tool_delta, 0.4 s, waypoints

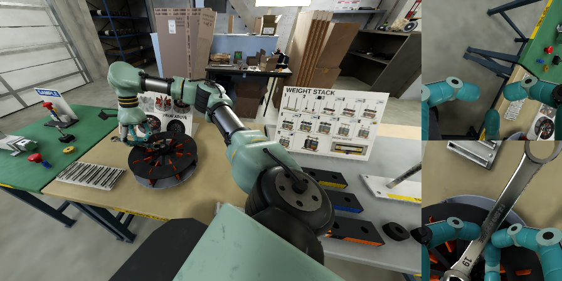R -290 372 423, -6 98 -19, 25 20 95, 11, tips 0 -23 134, 6 5 133, -7 5 133. L -575 252 -58, -32 82 48, -72 -54 43, 30, tips 0 23 132, 20 -12 132, -20 -11 133. Base. Head -54 40. Camera 494, 0 65 76, 100 0 0

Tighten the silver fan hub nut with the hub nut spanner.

R493502502500500500489t500506496i495496496m504496496 L500500500500500500501t500501500i500500500m500500500 B500500500
